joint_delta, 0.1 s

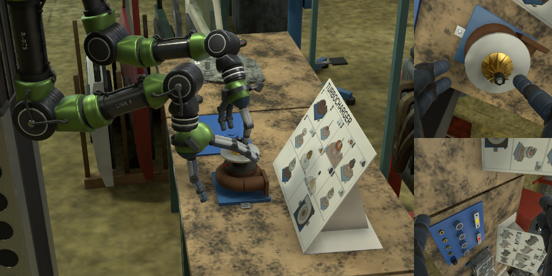R joints 7 -9 120 -10 -110 -14, 483 -294 221, 65 -9 -76, 76 15 63, 126, tips 0 -75 146, 12 74 147, -12 74 147. L joints -20 6 97 25 -72 140, 507 20 165, -1 1 -100, 51 -86 -2, 75, tips 0 46 145, 12 -47 147, -12 -46 146. Torso joints 839. Base. Camera 491 -1603 1028, -3 88 -48, 100 3 -2

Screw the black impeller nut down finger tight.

Ri500500500m500500500 L481519479468503540477t500487485i500512489m500513487 B500500500
